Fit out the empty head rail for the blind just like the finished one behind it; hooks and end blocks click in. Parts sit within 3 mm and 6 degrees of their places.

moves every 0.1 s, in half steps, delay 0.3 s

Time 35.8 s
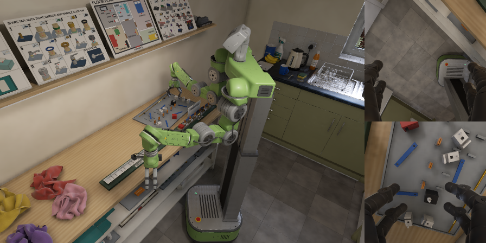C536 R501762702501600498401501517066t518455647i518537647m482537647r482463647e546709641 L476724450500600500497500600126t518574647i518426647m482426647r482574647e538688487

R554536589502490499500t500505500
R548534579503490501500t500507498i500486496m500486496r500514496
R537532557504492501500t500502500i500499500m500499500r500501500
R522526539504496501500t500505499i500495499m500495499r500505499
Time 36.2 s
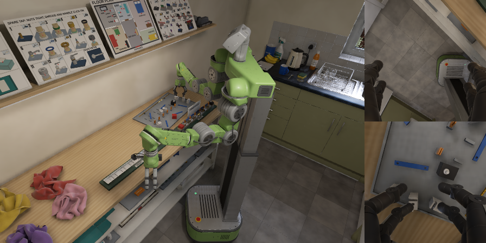C536 R514770723501600498400501509045t518467647i518528647m482528647r482472647e548708655 L476724450500600500497500600126t518574647i518426647m482426647r482574647e538688487

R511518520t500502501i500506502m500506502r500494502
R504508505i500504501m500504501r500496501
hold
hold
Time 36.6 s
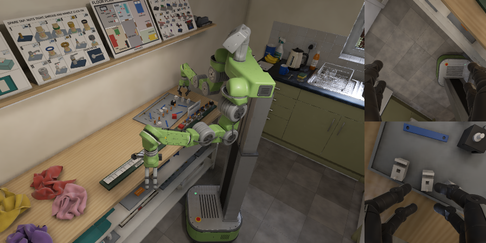C536 R522778736501600498400501503034t518472646i518522646m482522646r482478646e549706666 L476724450500600500497500600126t518574647i518426647m482426647r482574647e538688487

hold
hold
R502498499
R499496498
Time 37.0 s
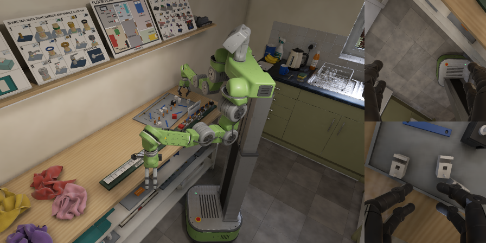C536 R522779737501600499400501503036t518474647i518525647m482525647r482475647e549706666 L476724450500600500497500600126t518574647i518426647m482426647r482574647e538688487

R494492494500502500500
R485490488500506500500
R477492483500510500500
R473496477500514500500
R473498477500514500500
